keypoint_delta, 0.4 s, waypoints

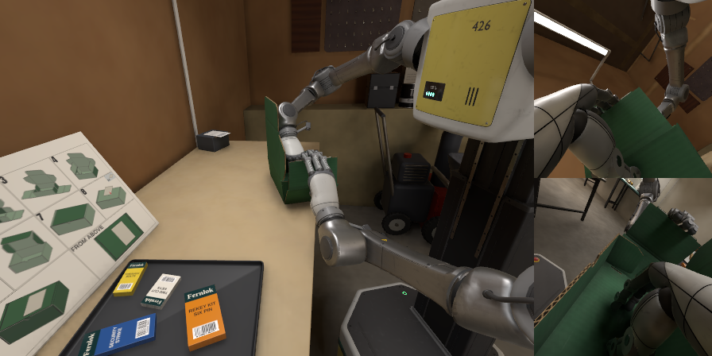R 91 392 805, 1 100 -7, 16 -7 -98, 43, tips 12 13 134, 30 65 136, 6 79 135, -12 54 128. L 118 320 657, -17 24 95, 4 97 -24, 101, tips 11 -7 133, 28 -124 129, 7 -125 135, -12 -120 129. Camera 1263, -2 43 90, 100 4 0

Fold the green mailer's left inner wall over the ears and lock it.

R500501500500500499500500499t500500500i500500500m500501500r500501500 L500500500499475506501526493t500499500i499525507m500529504r500526505
